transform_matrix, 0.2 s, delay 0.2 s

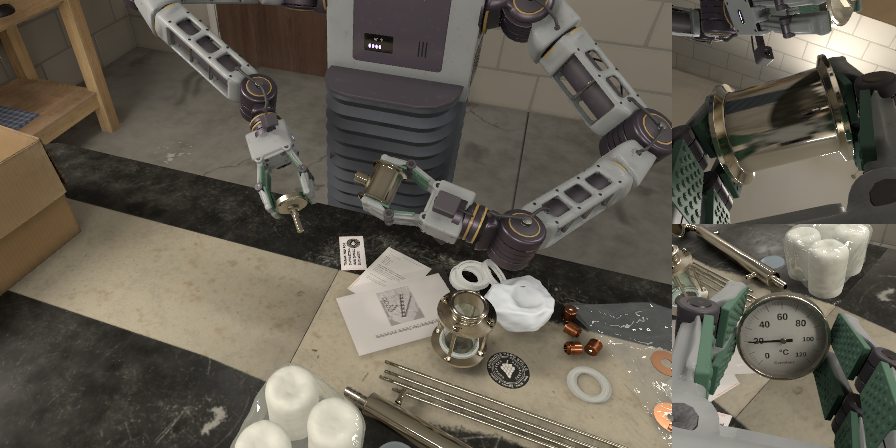R 570 -68 931, 72 58 -38, 48 -81 -34, 59. L 552 93 991, -7 -98 16, 83 -15 -54, 64. Camera 1214 254 1515, -70 -25 -67, -34 94 0
right matrix: 0.511 0.477 0.715 0.570 -0.063 -0.809 0.584 -0.068 0.857 -0.343 -0.384 0.931; gripper: 0.059
left matrix: -0.556 0.828 -0.074 0.552 -0.090 -0.149 -0.985 0.093 -0.826 -0.541 0.158 0.991; gripper: 0.064

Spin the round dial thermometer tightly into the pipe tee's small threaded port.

right matrix: 0.572 0.647 0.504 0.561 -0.025 -0.600 0.800 -0.064 0.820 -0.470 -0.327 0.964; gripper: 0.050
left matrix: -0.556 0.828 -0.074 0.552 -0.091 -0.149 -0.985 0.093 -0.826 -0.541 0.158 0.991; gripper: 0.054
